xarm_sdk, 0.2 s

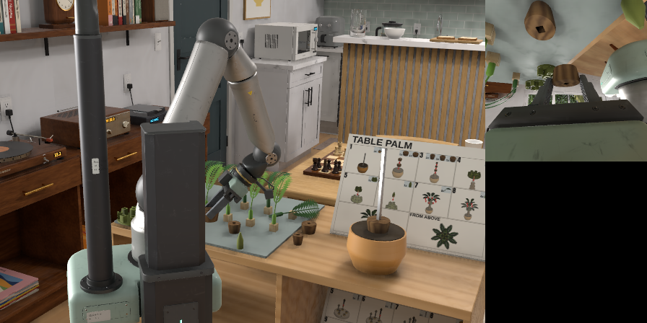R 250 -167 86, 13 68 -73, -98 18 -1, 49. Base. Camera -1272 202 686, 92 -28 -28, -28 -96 2
arm.set_servo_cartesian([250.1, -167.2, 86.5, -179.5, 43.4, -99.9])
arm.set_gripper_position(382)
base.move(0.0, 0.0, 0.0)

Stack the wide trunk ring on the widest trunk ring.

arm.set_servo_cartesian([237.9, -207.0, 115.8, -179.8, 43.8, -108.3])
arm.set_gripper_position(306)
base.move(-0.1, 0.0, 0.0)
